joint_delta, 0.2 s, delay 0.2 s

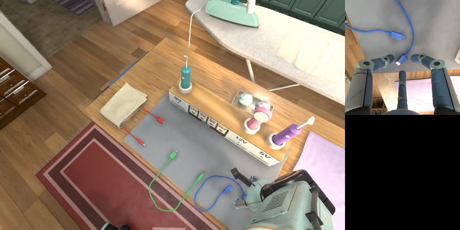R joints 33 55 78 3 43 7, 499 -328 54, 0 0 -100, 75 -66 0, 43, tips 0 -29 147, 26 15 147, -25 14 147. Torso joints 322. Base. Camera 379 -141 661, 37 25 -89, 51 -86 -3

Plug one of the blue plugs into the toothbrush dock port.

R505509490498500671501t500500500i500500500m500500500
